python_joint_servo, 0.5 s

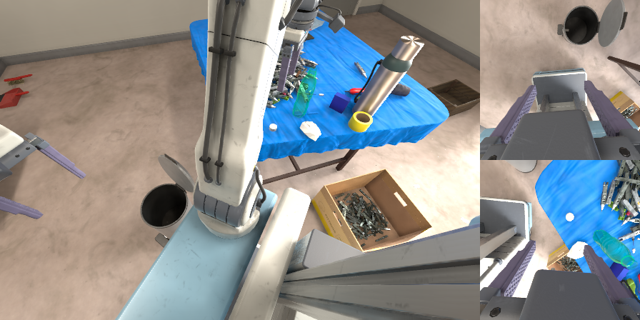R joints 86 12 100 0 68 -86, 307 -572 998, 0 0 -100, 0 -100 0, 80. L joints -37 8 106 0 66 37, 569 -34 998, 0 0 -100, 0 -100 0, 80. Torso joints 605. Camera 193 -62 1333, 26 -49 -84, -89 -46 0
right.servo_j([1.501, 0.215, 1.744, 0.000, 1.183, -1.501])
right.gripper.move(0.080)
left.servo_j([-0.650, 0.140, 1.843, 0.000, 1.158, 0.650])
left.gripper.move(0.080)
torso.move(0.605)

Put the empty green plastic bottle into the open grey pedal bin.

right.servo_j([1.583, 0.587, 1.169, 0.000, 1.385, -1.584])
